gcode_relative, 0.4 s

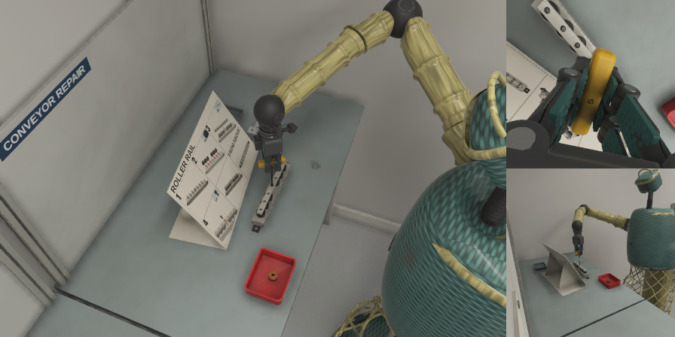R 628 -78 1030, -3 -2 -100, -72 69 1, 16. Base. Camera 141 669 2128, 37 -50 -78, -82 -58 -2

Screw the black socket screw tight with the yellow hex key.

G91 G1 X-0.2 Y0.0 Z-4.7 A-0.1 B0.1 C0.7 S0.3
